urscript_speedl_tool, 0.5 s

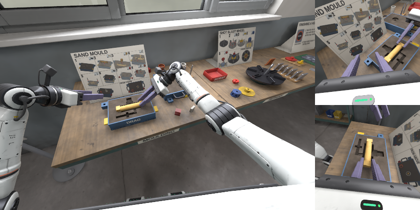R -93 438 412, -73 64 -23, -31 0 95, 29. L -314 360 387, 25 65 72, 95 0 -33, 60. Base. Head -6 48. Camera 513, 0 75 66, 100 0 0

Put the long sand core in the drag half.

speedl(in_tool([-0.002, 0.000, 0.003, 0.00, -0.01, 0.00]), a=5) # right
rq_move(169) # right
speedl(in_tool([0.000, 0.000, 0.000, 0.00, 0.00, 0.00]), a=5) # left
rq_move(135) # left
set_base([0.000, 0.000, 0.000])
set_head([0.00, 0.00])
